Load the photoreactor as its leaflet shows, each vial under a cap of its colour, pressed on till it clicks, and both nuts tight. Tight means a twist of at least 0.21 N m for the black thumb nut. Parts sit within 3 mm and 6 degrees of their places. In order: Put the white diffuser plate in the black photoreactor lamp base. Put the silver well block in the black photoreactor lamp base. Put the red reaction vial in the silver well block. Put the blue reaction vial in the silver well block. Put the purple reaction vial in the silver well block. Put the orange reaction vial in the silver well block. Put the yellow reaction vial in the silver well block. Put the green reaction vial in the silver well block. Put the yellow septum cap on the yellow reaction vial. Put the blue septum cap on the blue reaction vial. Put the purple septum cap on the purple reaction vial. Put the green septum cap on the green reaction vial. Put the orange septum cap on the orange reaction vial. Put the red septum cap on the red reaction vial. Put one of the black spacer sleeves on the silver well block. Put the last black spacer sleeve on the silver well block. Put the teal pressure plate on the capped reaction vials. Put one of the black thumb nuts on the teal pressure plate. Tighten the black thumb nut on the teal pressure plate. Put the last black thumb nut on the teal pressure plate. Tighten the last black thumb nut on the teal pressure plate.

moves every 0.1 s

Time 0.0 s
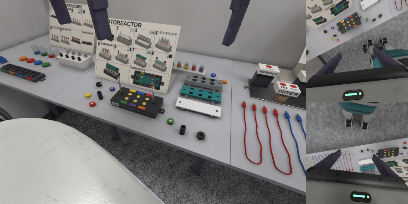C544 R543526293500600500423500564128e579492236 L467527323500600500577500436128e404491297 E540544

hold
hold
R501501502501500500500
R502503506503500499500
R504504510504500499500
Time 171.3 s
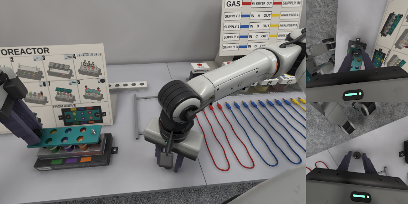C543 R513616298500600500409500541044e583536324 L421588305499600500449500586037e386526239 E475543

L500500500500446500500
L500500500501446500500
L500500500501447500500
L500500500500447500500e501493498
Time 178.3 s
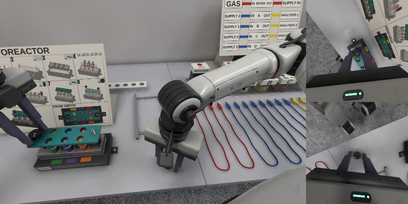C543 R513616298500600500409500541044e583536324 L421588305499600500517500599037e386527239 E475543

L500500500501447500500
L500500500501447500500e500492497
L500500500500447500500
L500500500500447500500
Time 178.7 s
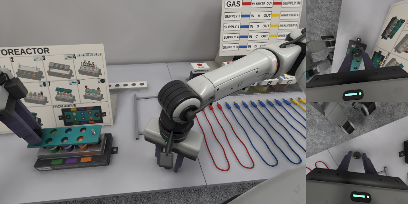C543 R513616298500600500409500541044e583536324 L421589305499600500441500581037e386525239 E475543

L500500500500447500500
L500499500500447500500
L500500500501447500500
L500500500501446500500
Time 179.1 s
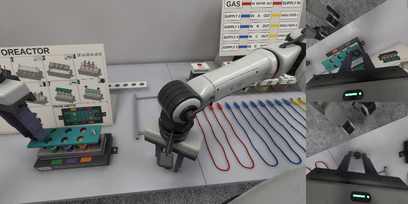C543 R513616298500600500409500541044e583536324 L421589305500600500401500514037e387524238 E475543

L500500500500446500500e502492499
L500500500500447500500
L500500500500447500500
L500500500500447500500
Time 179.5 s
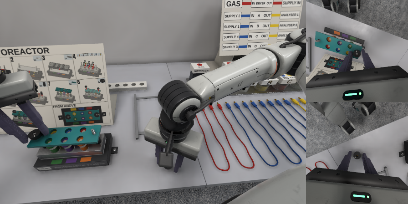C543 R513616298500600500409500541044e583536324 L421589305500600500422500438037e387521238 E475543

L500500501500447500500
L500500500500447500500
L500500500500447500500e502491498
L500500500500447500500
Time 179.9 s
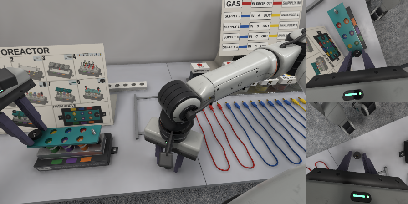C543 R513616298500600500409500541044e583536324 L421589305500600500491500400037e388518238 E475543

L501500500500446500500
L500500500500446500500
L500499500500451500500
L500500499500469500500
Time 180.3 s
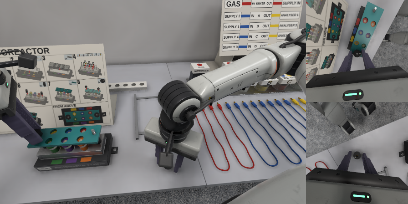C543 R513616298500600500409500541044e583536324 L421589305500600500564500423037e389516237 E475543

L500500500
hold
hold
L500500500500502500479
